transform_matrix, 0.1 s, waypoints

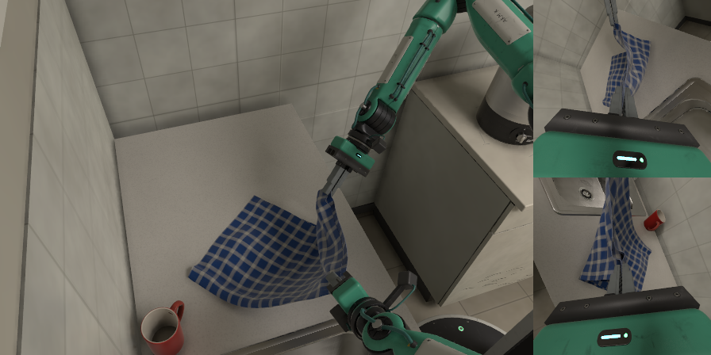R 484 -404 179, 68 40 -61, 72 -24 65, 3. L 581 -163 214, 1 -84 -55, -43 49 -76, 3. Camera 835 176 973, -21 -63 -75, -95 31 1
right matrix: -0.118 0.721 0.683 0.484 0.883 -0.238 0.404 -0.404 0.454 0.651 -0.609 0.179; gripper: 0.003
left matrix: -0.905 -0.426 0.009 0.581 -0.241 0.492 -0.836 -0.163 0.352 -0.759 -0.548 0.214; gripper: 0.003

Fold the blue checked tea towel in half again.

right matrix: -0.125 0.787 0.604 0.488 0.854 -0.225 0.469 -0.418 0.505 0.575 -0.644 0.209; gripper: 0.000
left matrix: -0.846 -0.532 0.013 0.571 -0.307 0.468 -0.829 -0.166 0.435 -0.705 -0.560 0.237; gripper: 0.005
